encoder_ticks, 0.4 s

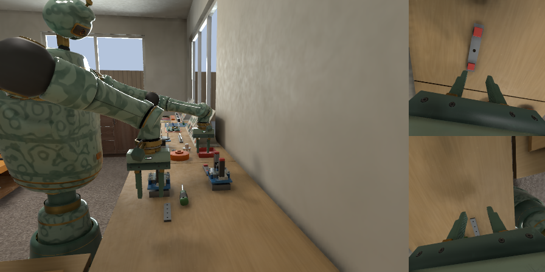R joints 106 66 -122 123 104 -82 -11, 377 -308 927, 0 0 -100, -100 -4 0, 45. L joints 75 35 -78 59 106 -98 -35, 584 312 881, -1 -1 -100, -100 -3 1, 43. Torso joints 353. Base. Camera 455 -958 1216, 11 97 -20, 99 -11 1
3254,2801,665,3447,3229,1119,1918,45,2903,2446,1164,2715,3253,933,1644,43,353,0,0,2048

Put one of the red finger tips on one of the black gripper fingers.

3254,2801,665,3447,3229,1119,1918,45,2855,2375,1178,2561,3185,1028,1526,40,353,0,0,2048
